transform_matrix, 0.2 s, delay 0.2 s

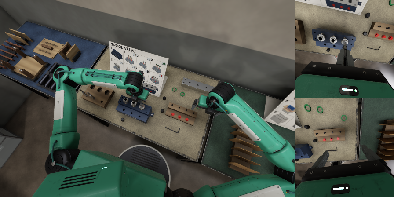R 504 -282 233, 0 0 -100, 0 -100 0, 110. L 469 73 215, 0 0 -100, -10 -100 0, 7. Base. Camera 209 -113 942, 36 18 -92, 31 -95 -7
right matrix: 1.000 0.000 0.004 0.504 0.000 -1.000 0.002 -0.282 0.004 -0.002 -1.000 0.233; gripper: 0.110
left matrix: 0.995 -0.098 0.001 0.469 -0.098 -0.995 0.000 0.073 0.001 0.000 -1.000 0.215; gripper: 0.007
base: 0.000 0.000 0.000

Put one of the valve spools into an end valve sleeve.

left matrix: 0.995 -0.098 0.002 0.469 -0.098 -0.995 0.001 0.073 0.002 -0.001 -1.000 0.179; gripper: 0.000
